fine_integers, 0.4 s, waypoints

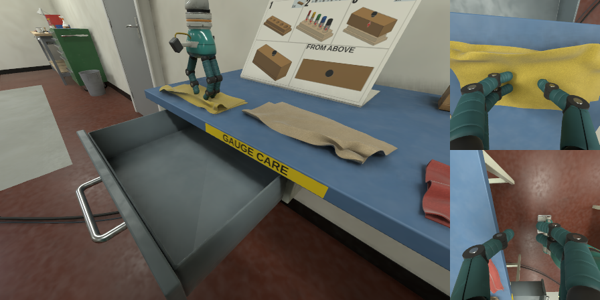R 272 -403 984, 1 1 -100, -100 0 -1, 36, tips 0 -27 146, 12 26 146, -12 26 147. L 474 469 878, -2 1 -100, -1 100 1, 40, tips 0 30 146, 12 -28 146, -12 -28 146. Base. Head 46 36. Camera 168 63 1032, 57 58 -58, 72 -70 0
27224,-40286,98422,-22118,22176,-34,3611,0,-2706,14581,1151,2620,14643,-1152,2609,14674,47395,46872,87762,143,-31225,-168,4043,0,2962,14563,1152,-2790,14631,-1152,-2791,14597,0,0,0,8003,6200

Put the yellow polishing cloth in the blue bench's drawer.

27280,-40242,98451,-22119,22179,-37,3647,0,-2693,14581,1152,2629,14637,-1151,2696,14708,47386,46954,87421,158,-31196,-253,3102,0,2462,14563,1152,-2386,14629,-1152,-2387,14694,6,2,-1,7977,6197
